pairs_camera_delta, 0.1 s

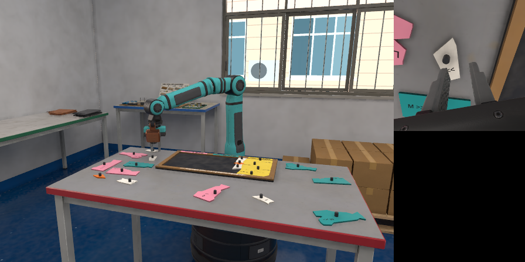R -218 95 1547, 1 98 21, 100 -2 3, 28. Base. Camera 477, 0 -98 -21

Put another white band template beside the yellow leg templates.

position x=-19 y=+6 z=+9 rotation rx=+0.0 ry=+0.4 rz=+0.5
